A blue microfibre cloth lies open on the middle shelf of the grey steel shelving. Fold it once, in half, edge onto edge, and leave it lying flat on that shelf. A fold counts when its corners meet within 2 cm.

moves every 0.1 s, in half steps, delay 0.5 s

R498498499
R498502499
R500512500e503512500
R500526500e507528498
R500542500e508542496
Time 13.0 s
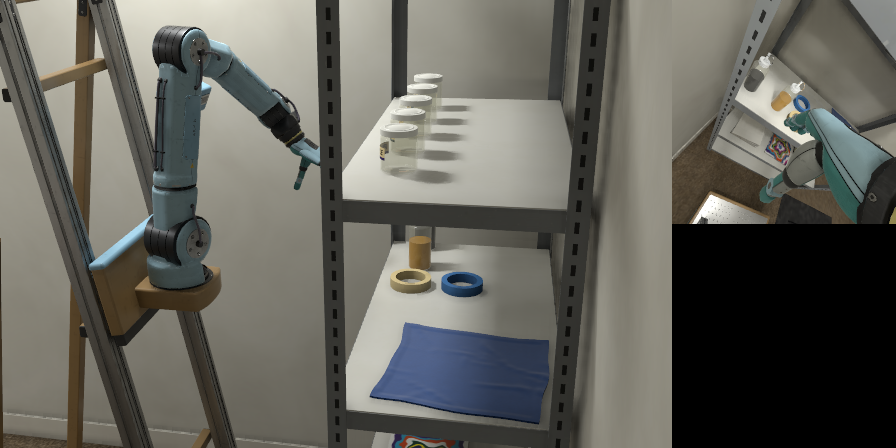C520 R485665768500600500598500480096t515488623i521606624m504606625r487607622l472604602e413564701

R500554500e510550497
R500564500e513554499
R498562499e511556498
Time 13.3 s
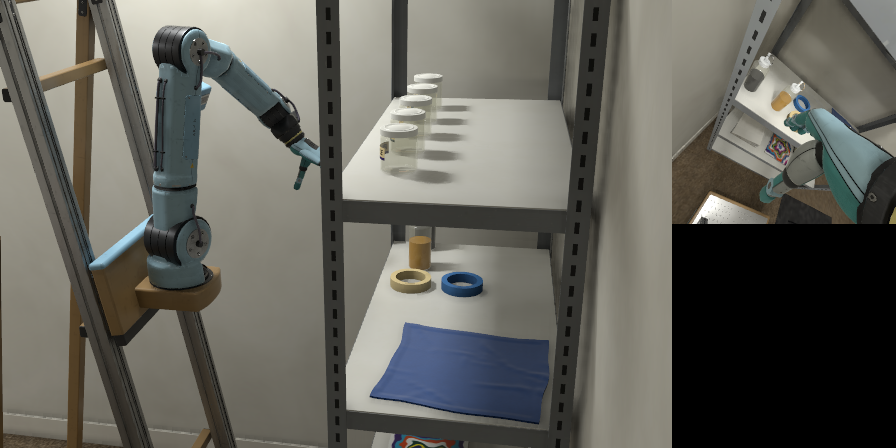C520 R485665768500600500598500480096t515488623i521606624m504606625r487607622l472604602e413564701

R498556499e510556497
R498552499e506554495
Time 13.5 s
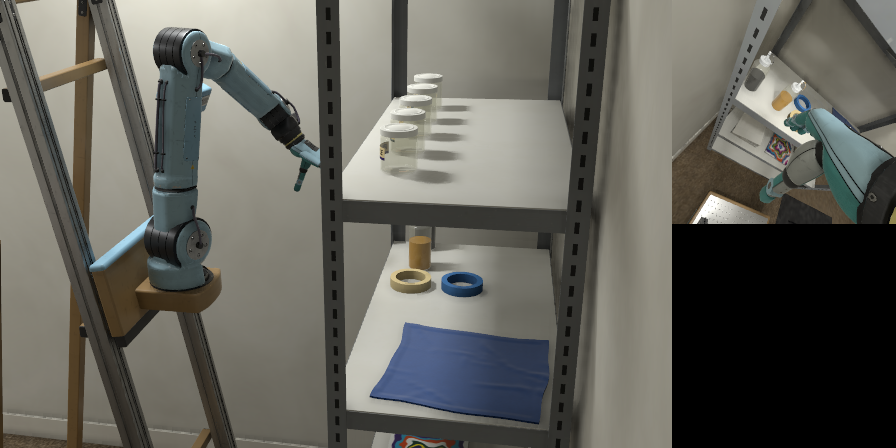C520 R485667768500600500598500480096t515488623i521606624m504606625r487607622l472604602e414565701

R500552500e508554496
R500552500e508554496
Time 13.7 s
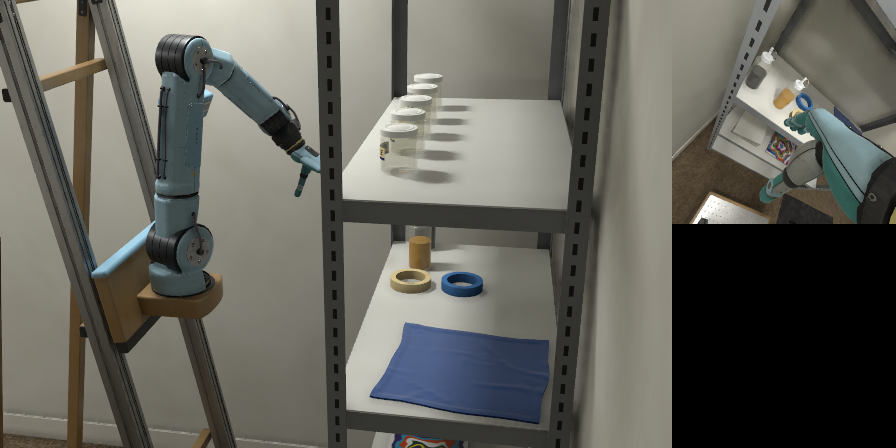C520 R485670768500600500598500480096t515488623i521606624m504606625r487607622l472604602e415569701

R499552502e508554496
R498552499e508554496
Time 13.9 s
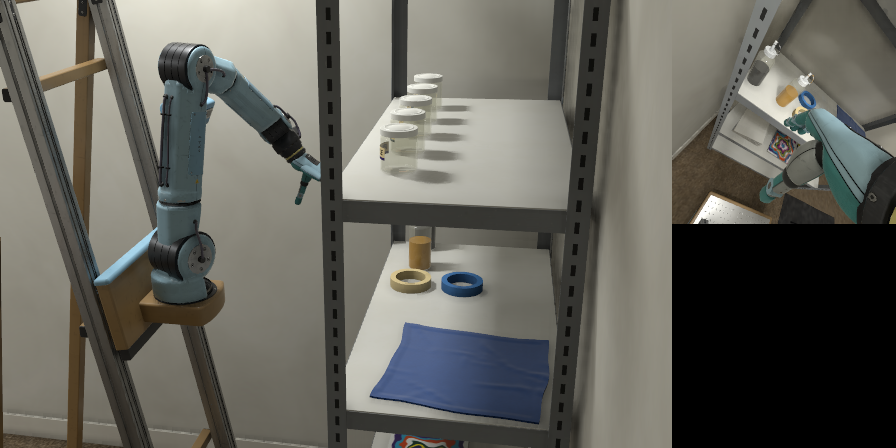C520 R485676768500600500598500480096t515488623i521606624m504606625r487607622l472604602e416574701

R497554500e508554496
R498554499e508554496
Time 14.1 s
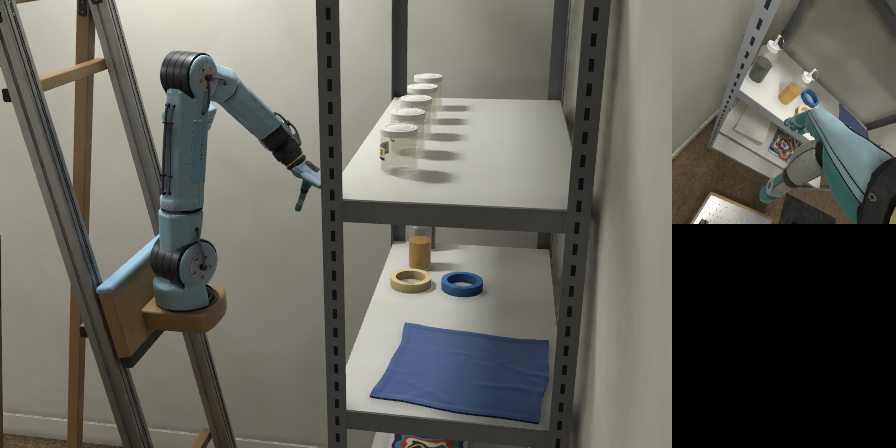C520 R485681768500600500598500480096t515488623i521606624m504606625r487607622l472604602e417579701

R497554500e508554496
R497552500e506554495
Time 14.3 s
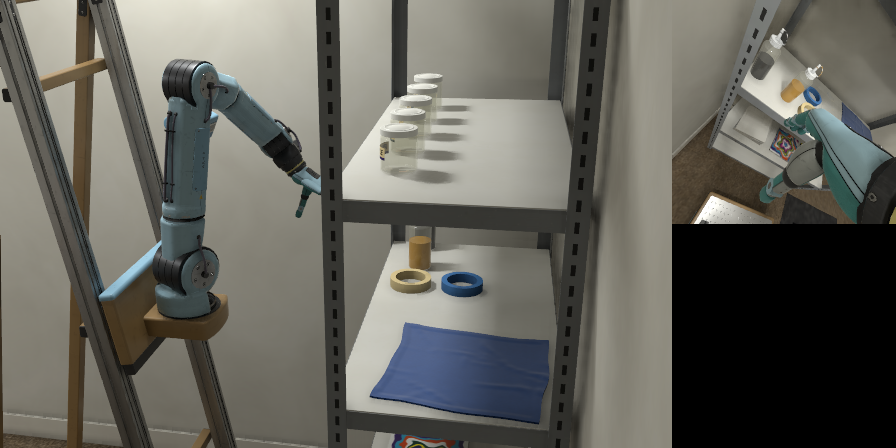C520 R485686768500600500598500480096t515488623i521606624m504606625r487607622l472604602e417583701

R497548500e505554494
R497538500e501552488
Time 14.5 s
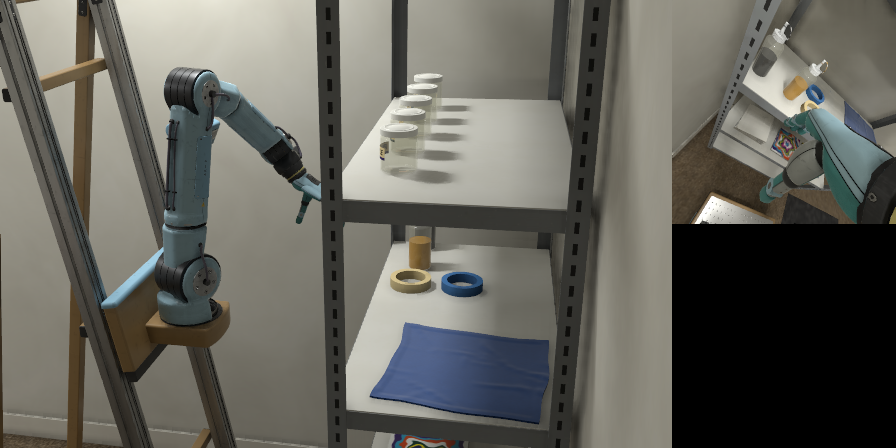C520 R485689768500600500598500480096t515488623i521606624m504606625r487607622l472604602e418588700

R497524500e500538490
Re499520494
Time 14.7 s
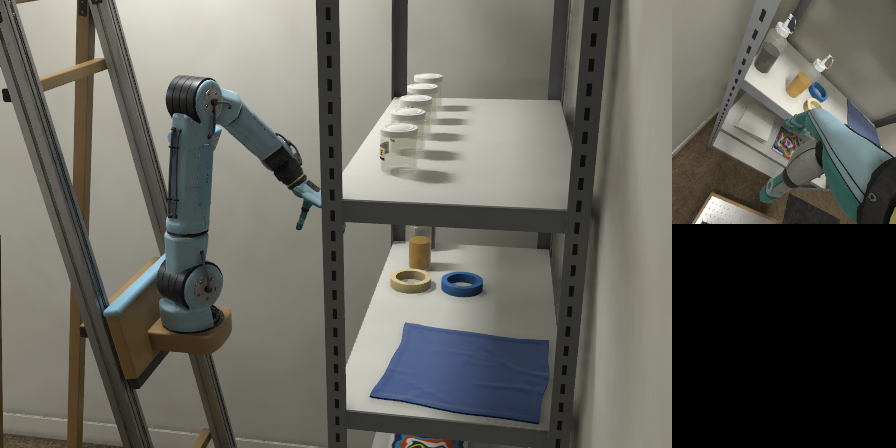C520 R485694768500600500598500479096t515488623i521606624m504606625r487607622l472604602e419592700

hold
hold
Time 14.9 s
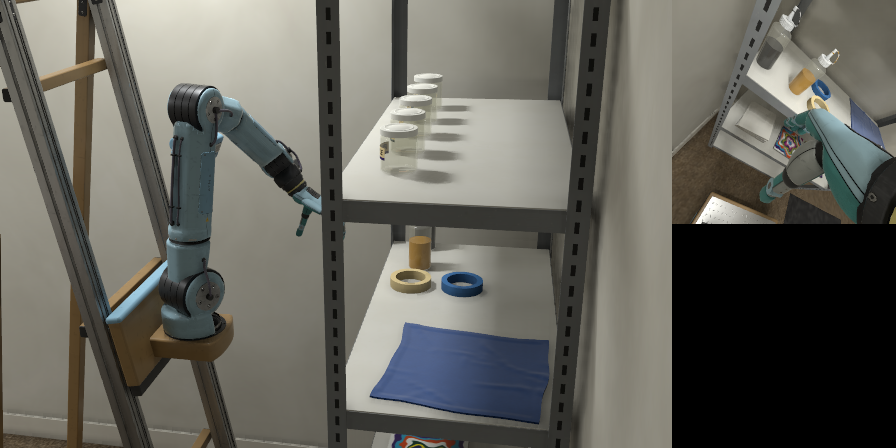C520 R485699768500600500598500480096t515488623i521606624m504606625r487607622l472604602e419597700

R498500499
hold
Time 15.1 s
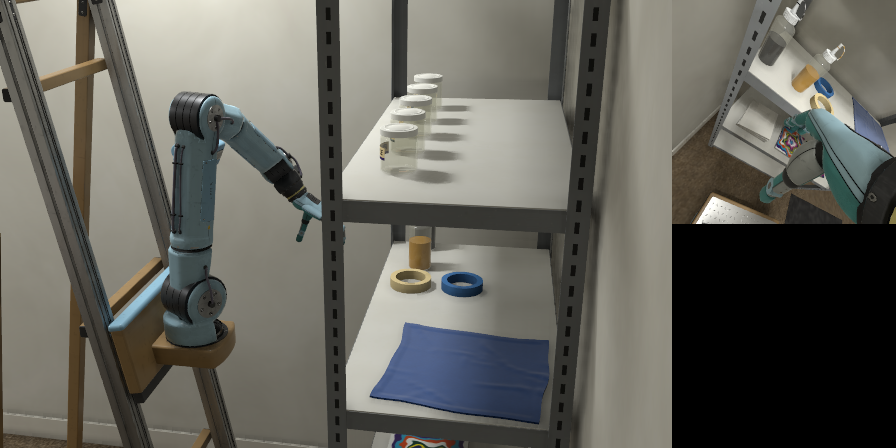C520 R485703768500600500598500480096t515488623i521606624m504606625r487607622l472604602e419601699

hold
hold
